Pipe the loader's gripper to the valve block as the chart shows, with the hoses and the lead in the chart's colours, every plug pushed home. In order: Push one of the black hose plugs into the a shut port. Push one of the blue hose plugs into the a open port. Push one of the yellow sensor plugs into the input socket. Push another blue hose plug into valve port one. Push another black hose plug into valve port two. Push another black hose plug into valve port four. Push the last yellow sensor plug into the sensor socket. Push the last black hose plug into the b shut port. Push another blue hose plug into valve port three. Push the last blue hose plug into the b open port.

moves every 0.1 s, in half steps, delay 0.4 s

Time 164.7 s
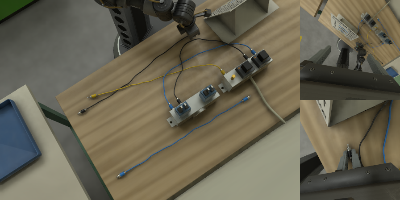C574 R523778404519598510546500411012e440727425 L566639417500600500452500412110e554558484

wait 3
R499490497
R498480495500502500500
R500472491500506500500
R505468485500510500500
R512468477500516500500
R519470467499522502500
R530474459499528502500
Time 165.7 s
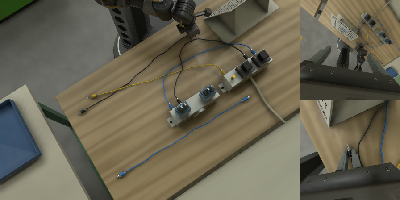C574 R523776403519598510545500411012e440727426 L567639417500600500452500412110e554558484

R537478454500532500500
R540484451500536500500
R541490449500536500500
R540492453500536500500
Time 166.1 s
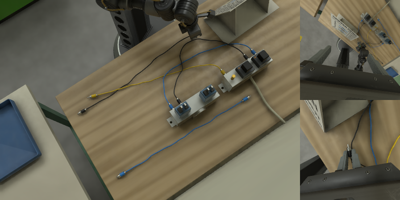C574 R526769398519598507533500406012e442728422 L566639417500600500452500412110e554558484

R535494457501534498500
R532496463501534498500
R530500468500532500500
R527500473500532500500
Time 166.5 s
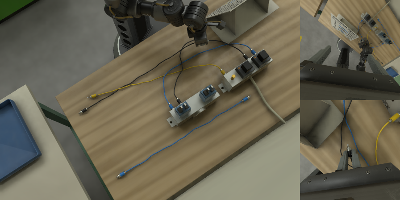C574 R534766387520598502508500400012e451730413 L567639417500600500452500412110e554558484

R523500476501530498500
R524500479503532499500
R523500480503532499500
R523502480503532499500
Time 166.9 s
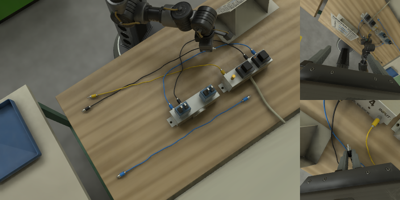C574 R541766380520598497484500401012e457730405 L566639417500600500452500412110e554558484

R525502481503530499500
R525502481503530499500
R524502483502532496500
R524504483502532496500
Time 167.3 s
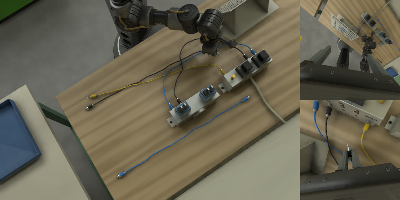C574 R546766375520598494458502409012e463729399 L566639417500600500452500412110e554558484

R524508483501530498500
R523516485503532499500
R525520486504532497500
R524520488501528498500
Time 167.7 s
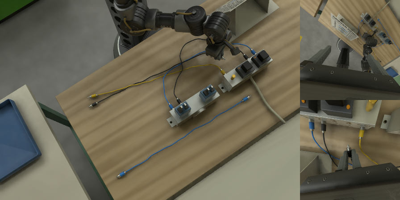C574 R552767371520598491439505421012e468728395 L567639417500600500452500412110e554558484

R522518487501524498500
R517512484501518498500
R513506482501512498500
R506502487
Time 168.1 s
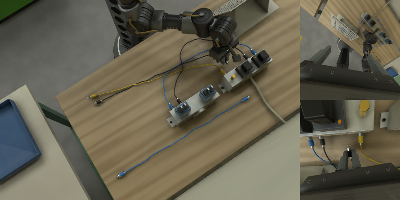C574 R556770368518598489424507435012e472727394 L567639417500600500452500412110e554558484

hold
R500498500
hold
R500500500499502502500
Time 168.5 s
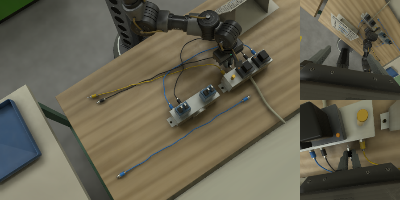C574 R560773364518598487417508444012e476725393 L567639417500600500452500412110e554558484

R500500500
R500500500500500500500
hold
hold
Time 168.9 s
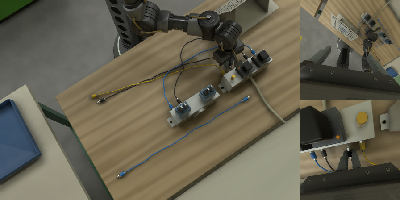C574 R560773364518598487417507444012e477725393 L566639417500600500452500412110e554558484

hold
R500498500
R502496501
R503494499
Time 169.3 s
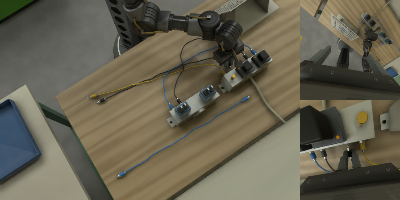C574 R560773364517598487417507445012e477725393 L567639417500600500452500412110e554558484

hold
R502498496
R502498496
hold
R504500497
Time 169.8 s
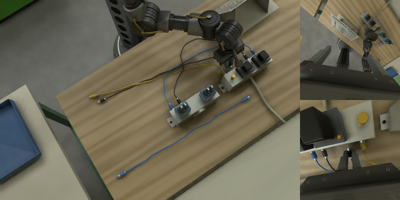C574 R560772364517598487417507445012e477725392 L567639417500600500452500412110e554558484

hold
R504500497
R504498497
R504500496
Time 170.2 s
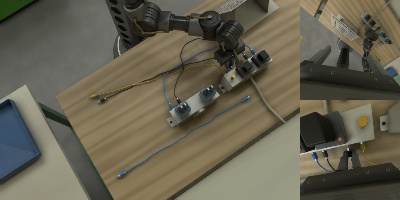C574 R560772364517598487417507445012e478725392 L566639417500600500452500412110e554558484

R504500496
R504500496
hold
R504500496
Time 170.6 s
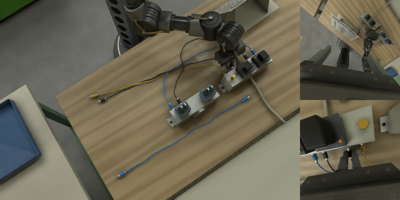C574 R561772363517598487417507445012e479725392 L566639417500600500452500412110e554558484

hold
hold
hold
hold
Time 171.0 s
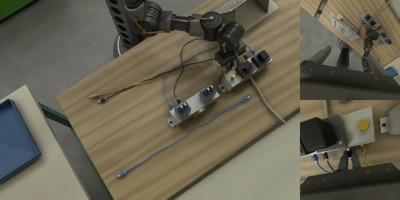C574 R561772363517598487417507445012e479724392 L566639417500600500452500412110e554558484

hold
R504500496
R505500494
R505500491
R507500490
R507498490
R508498488
R509498487
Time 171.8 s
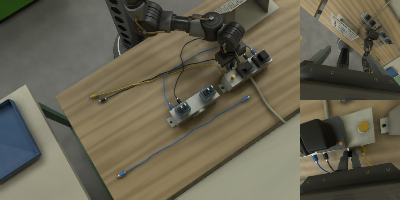C574 R561772362517598487417507445012e479724392 L566639417500600500452500412110e554558484

R511500488
R510500489
R510500489
hold
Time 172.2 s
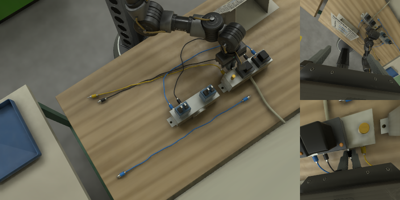C574 R562772362516598488417507445012e480724392 L566639418500600500452500412110e554558484

R512498486
R513498484
hold
R512500481
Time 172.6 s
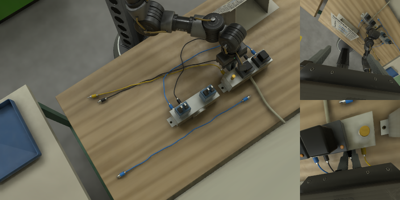C574 R562772361516598488417507445012e481724392 L566639418500600500452500412110e554558484

hold
hold
hold
hold
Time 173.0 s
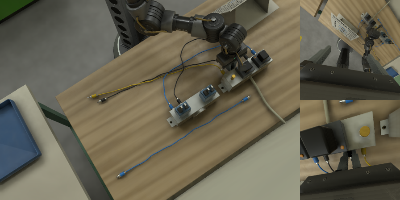C574 R562772361516598488417507445012e482724392 L566639418500600500452500412110e554558484

R510498485
R507498490
R504498496
R501496498
R499496502
R498496504
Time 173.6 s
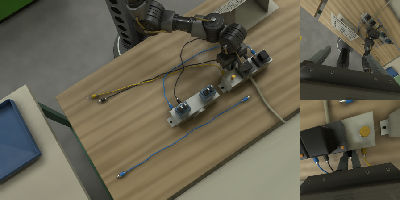C574 R562772361516598488417507445012e481724392 L566639418500600500452500412110e554558484

hold
hold
hold
hold
